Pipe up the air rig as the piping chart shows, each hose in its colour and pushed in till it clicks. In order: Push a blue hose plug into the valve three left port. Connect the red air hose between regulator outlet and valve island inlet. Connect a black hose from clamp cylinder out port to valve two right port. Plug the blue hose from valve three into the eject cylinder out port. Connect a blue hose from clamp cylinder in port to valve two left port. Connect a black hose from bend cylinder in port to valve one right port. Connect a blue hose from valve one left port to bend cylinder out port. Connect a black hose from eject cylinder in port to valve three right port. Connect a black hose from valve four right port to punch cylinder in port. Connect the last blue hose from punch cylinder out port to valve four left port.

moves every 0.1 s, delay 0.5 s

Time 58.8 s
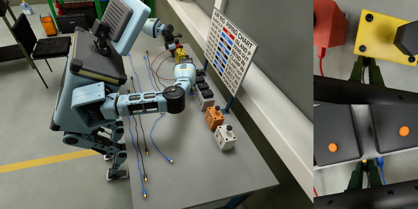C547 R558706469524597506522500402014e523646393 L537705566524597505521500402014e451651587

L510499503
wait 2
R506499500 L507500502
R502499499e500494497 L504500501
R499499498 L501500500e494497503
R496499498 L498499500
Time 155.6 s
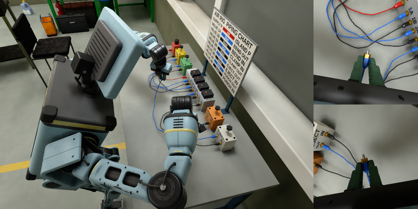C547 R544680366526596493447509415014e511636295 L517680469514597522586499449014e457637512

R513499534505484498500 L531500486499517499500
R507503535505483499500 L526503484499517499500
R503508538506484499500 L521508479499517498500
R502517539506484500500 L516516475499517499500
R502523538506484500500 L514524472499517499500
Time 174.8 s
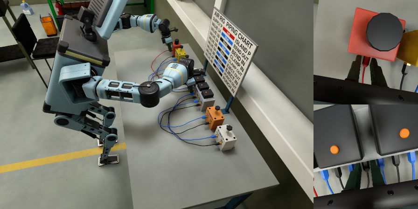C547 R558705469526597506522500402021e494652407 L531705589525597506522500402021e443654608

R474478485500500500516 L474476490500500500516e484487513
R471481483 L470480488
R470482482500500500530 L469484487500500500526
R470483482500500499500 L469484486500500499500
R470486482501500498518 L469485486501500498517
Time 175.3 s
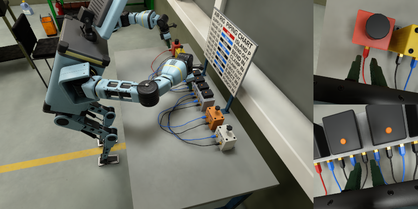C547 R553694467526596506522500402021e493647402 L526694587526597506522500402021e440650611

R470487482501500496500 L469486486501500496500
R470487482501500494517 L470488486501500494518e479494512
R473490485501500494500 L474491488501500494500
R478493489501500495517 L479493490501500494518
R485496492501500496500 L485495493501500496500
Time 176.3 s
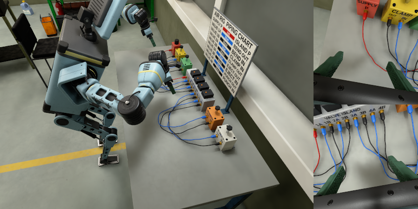C547 R523679449539592509521500402099e477644374 L495679574539592509522500402100e421644623

hold
hold
hold
hold
hold
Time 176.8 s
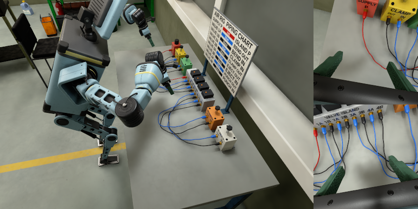C547 R522679449540591509522500402099e476644372 L495679574540591509522500402100e421644624

hold
hold
hold
hold
hold
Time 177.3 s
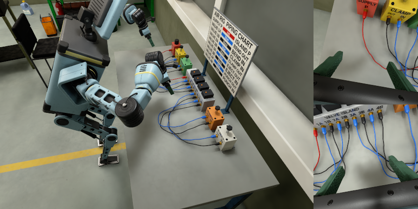C547 R522679449540591509521500402099e476644372 L495679573540591509522500402100e421644623

hold
hold
hold
hold
hold
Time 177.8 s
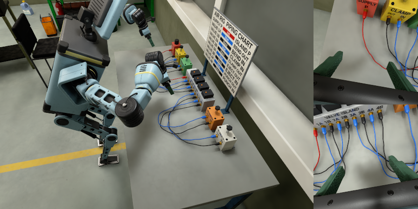C547 R522679449540591509521500402099e476644372 L495679573540591509522500402100e421644623

done
